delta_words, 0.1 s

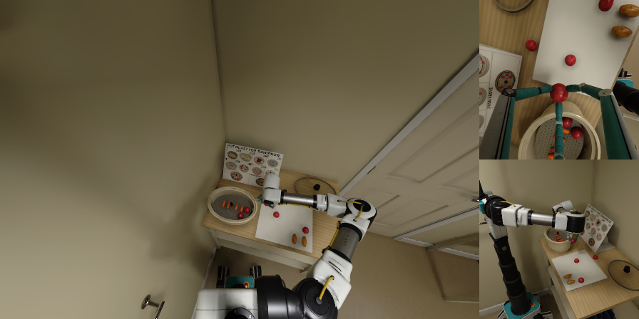R 170 1032 451, 6 99 9, -48 11 -87, 34, tips 0 -23 199, 20 11 199, -21 12 199. Base. Camera 1195, 0 79 61, 100 0 0

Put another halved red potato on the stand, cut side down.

R left 46 up 4 away 12 ccw 13 tipright 2 close 15t500504499i495498499m508496498 B500500500
